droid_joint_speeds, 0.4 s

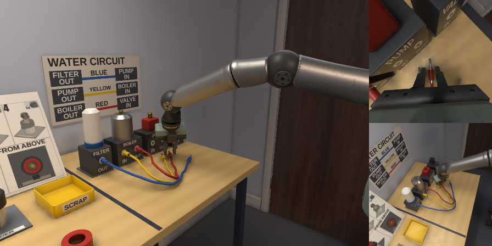R joints -33 71 -28 48 10 54 58, 758 216 22, 28 -22 -94, -61 -79 0, 24. Torso joints 505. Camera 105 876 386, 64 -73 -26, -75 -66 0

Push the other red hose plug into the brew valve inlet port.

[-0.06, -0.02, 0.00, 0.11, 0.00, -0.07, 0.03, 0.78, 0.000]
